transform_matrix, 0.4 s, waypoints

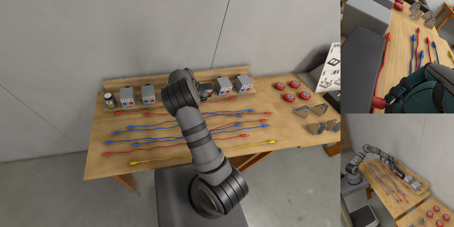R 534 -103 908, 23 0 -97, -39 -92 -9, 0, tips 11 34 105, 20 45 106, 5 46 106. Base. Head -9 55. Camera 7 148 1554, 57 -9 -82, -15 -99 0
matrix: 0.892 -0.387 0.233 0.534 -0.397 -0.918 -0.002 -0.103 0.215 -0.091 -0.972 0.908; gripper: 0.000; thumb: 0.011 0.034 0.105; index: 0.020 0.045 0.106; middle: 0.005 0.046 0.106
base: 0.000 0.000 0.000
head: -0.151 0.958

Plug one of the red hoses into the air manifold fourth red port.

matrix: 0.895 -0.374 0.242 0.529 -0.385 -0.923 -0.004 -0.107 0.225 -0.090 -0.970 0.911; gripper: 0.023; thumb: 0.013 0.021 0.104; index: 0.020 0.057 0.106; middle: 0.005 0.058 0.106
base: 0.001 0.000 0.000
head: -0.150 0.958
